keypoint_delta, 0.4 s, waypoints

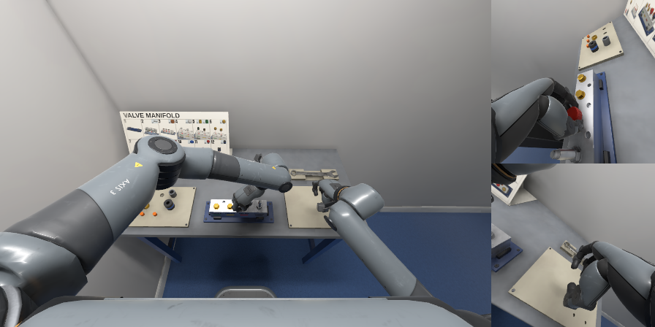R 270 605 307, 0 100 -1, -1 1 100, 16, tips 17 24 107, 26 69 109, 6 44 75, -13 40 66. L -6 669 326, 0 100 0, 87 0 50, 26, tips 18 -26 123, 25 -68 125, 6 -70 124, -14 -42 57. Base. Head 0 52. Camera 752, 0 78 62, 100 0 0

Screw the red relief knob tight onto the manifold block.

R500500499501500497501499506t500499500i500500500m500500499r500500500 L502498498504499502496499498t500501500i500498500m500498500r500501500 B500500500 E500500
